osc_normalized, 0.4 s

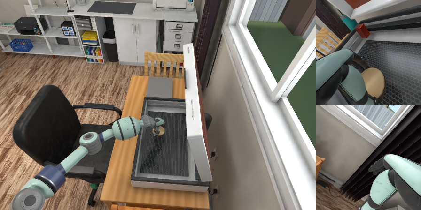R 454 10 625, 0 0 -100, 100 0 0, 96, tips 15 -12 123, 21 106 124, 4 106 125, -13 107 122. L 523 793 112, 1 1 -100, -55 -84 -1, 76, tips 15 -3 125, 21 -94 126, 4 -94 125, -12 -89 121. Camera 540 50 1173, -3 68 -74, 100 7 3

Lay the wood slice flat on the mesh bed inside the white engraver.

[0.000, 0.000, 0.000, 0.000, 0.000, 0.000, -1.00, 0.000, 0.000, 0.000, 0.000, 0.000, 0.000, 0.000, 0.000, 0.000, 0.000, 0.000, 0.000, 0.136, -0.069, -0.314, -0.003, 0.014, -0.011, -0.27, 0.000, 0.000, 0.000, 0.003, 0.006, -0.006, 0.000, 0.000, 0.000, 0.000, 0.000, 0.000]
